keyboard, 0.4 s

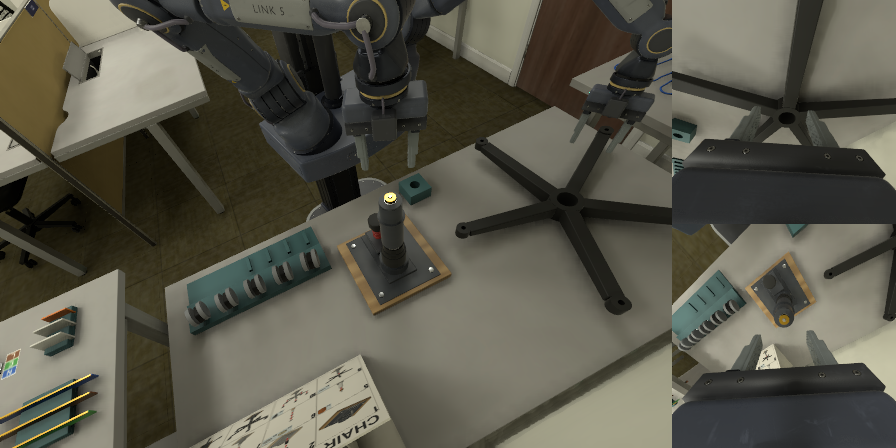R 21 358 376, 0 100 0, 99 0 -10, 64. L 526 597 594, -17 96 -21, 78 0 -62, 66. Base. Camera 1426, -15 80 58, 98 18 0

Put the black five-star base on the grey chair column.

L> d27 f44 w3 e2
